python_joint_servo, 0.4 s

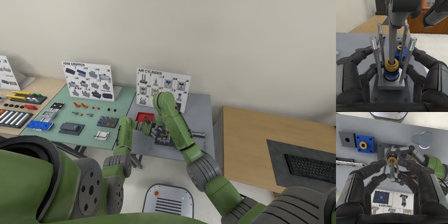R joints -37 -2 60 55 120 148 59, 440 79 183, 0 1 -100, -14 99 1, 23, tips 18 -19 147, 18 19 147, -18 20 147, -18 -20 147. L joints 19 0 28 47 117 -130 27, 459 83 98, 0 -97 -26, -100 0 0, 73, tips 18 44 147, 18 -44 147, -18 -22 147, -18 22 147. Torso joints 811. Base. Camera 106 12 828, 58 8 -81, 14 -99 0
right.servo_j([-0.654, -0.035, 1.041, 0.964, 2.099, 2.579, 1.038])
right.gripper.move(0.023)
right.move_thumb(0.018, -0.019, 0.147)
right.move_index(0.018, 0.019, 0.147)
right.move_middle(-0.018, 0.020, 0.147)
right.move_ring(-0.018, -0.020, 0.147)
left.servo_j([0.326, 0.006, 0.487, 0.817, 2.045, -2.269, 0.476])
left.gripper.move(0.073)
left.move_thumb(0.018, 0.044, 0.147)
left.move_index(0.018, -0.044, 0.147)
left.move_middle(-0.018, -0.022, 0.147)
left.move_ring(-0.018, 0.022, 0.147)
torso.move(0.811)
base.move(0.000, 0.000, 0.000)

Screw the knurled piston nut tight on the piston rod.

right.gripper.move(0.007)
right.move_thumb(0.018, -0.011, 0.146)
right.move_index(0.018, 0.011, 0.146)
right.move_middle(-0.018, 0.010, 0.146)
right.move_ring(-0.018, -0.010, 0.146)
left.move_index(0.018, -0.045, 0.147)
left.move_middle(-0.018, -0.015, 0.145)
left.move_ring(-0.018, 0.014, 0.145)
